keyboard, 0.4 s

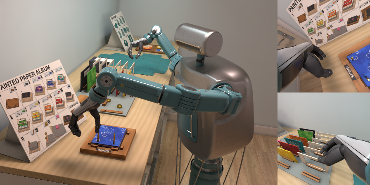R 22 557 2080, -9 76 -64, -99 3 17, 12, tips 15 34 124, 21 61 125, 4 61 125. L -135 596 1139, 20 98 0, 98 -20 1, 50, tips 15 -14 124, 21 -79 125, 4 -79 125. Base. Camera 717, 3 35 93, 100 -9 0

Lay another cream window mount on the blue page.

R> d3 f28 w12 j1 thumb 0 -3 0 middle 0 0 1 L> x1
